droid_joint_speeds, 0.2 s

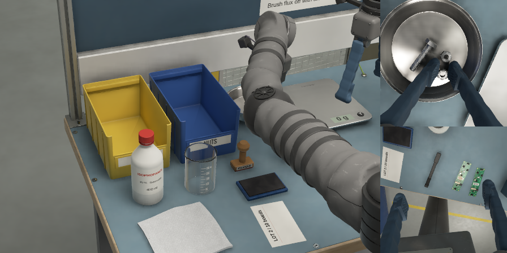R joints 112 34 -75 124 -103 126 -129, 327 -94 271, 0 0 -100, 2 -100 0, 124. L joints 81 -13 -78 44 -137 95 16, 641 -176 34, 18 -18 -97, -21 -97 14, 15. Camera -241 926 925, 60 -57 -57, -68 -73 2

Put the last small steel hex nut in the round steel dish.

[0.00, 0.00, 0.00, 0.00, 0.00, 0.00, 0.00, 0.00, 0.00, 0.00, 0.00, 0.00, 0.00, 0.00, 0.00, 0.76]
